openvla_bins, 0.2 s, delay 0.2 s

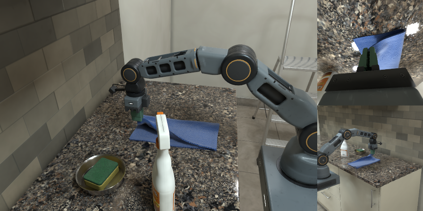R -80 43 941, 2 85 52, 28 -50 82, 4. Camera 602, -2 -85 -52

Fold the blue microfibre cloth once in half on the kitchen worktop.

128 129 128 128 127 127 3
